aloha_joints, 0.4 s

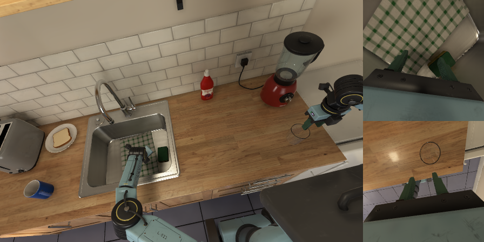R joints 110 51 -85 109 -71 105 -119, 396 -236 1129, 1 0 -100, 0 -100 0, 44. L joints 94 59 -123 69 94 -48 45, 537 526 842, 29 10 -95, 54 -84 7, 76. Torso joints 270. Camera 145 257 1773, 53 1 -85, -18 -98 -13
[1.643, 1.035, -2.144, 1.202, 1.634, -0.839, 0.783, 0.69, 1.921, 0.890, -1.475, 1.896, -1.245, 1.837, -2.083, 0.40, 0.270]

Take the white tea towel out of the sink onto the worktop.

[1.614, 1.035, -2.110, 1.189, 1.528, -0.905, 1.051, 0.69, 1.919, 0.890, -1.474, 1.895, -1.246, 1.837, -2.084, 0.40, 0.270]
